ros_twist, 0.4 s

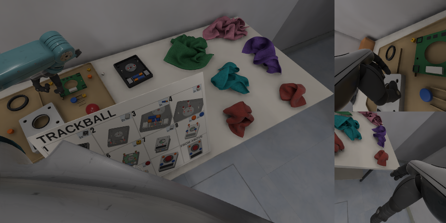R 392 -410 189, 0 0 -100, 100 0 0, 96, tips 15 -12 123, 21 106 124, 4 106 125. L 312 564 76, -32 -2 -95, 24 -97 -6, 11, tips 18 -29 106, 17 -65 108, 7 -44 74. Base. Head 20 60. Camera 122 23 570, 47 17 -87, 34 -94 0

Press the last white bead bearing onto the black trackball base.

right_twist: {linear: {x: 0.000, y: 0.000, z: 0.000}, angular: {x: 0.00, y: 0.00, z: 0.00}}
right_gripper: {position: 0.096}
right_thumb: {thumb_x: 0.000, thumb_y: 0.000, thumb_z: 0.000}
right_index: {index_x: 0.000, index_y: 0.000, index_z: 0.000}
right_middle: {middle_x: 0.000, middle_y: 0.000, middle_z: 0.000}
left_twist: {linear: {x: 0.220, y: -0.061, z: 0.002}, angular: {x: -0.01, y: 0.12, z: -0.42}}
left_gripper: {position: 0.010}
left_thumb: {thumb_x: 0.000, thumb_y: 0.000, thumb_z: 0.000}
left_index: {index_x: 0.000, index_y: 0.000, index_z: 0.000}
left_middle: {middle_x: 0.000, middle_y: 0.000, middle_z: 0.000}
cmd_vel: {linear: {x: 0.000, y: 0.000}, angular: {z: 0.000}}
head: {pan: 0.00, tilt: 0.00}
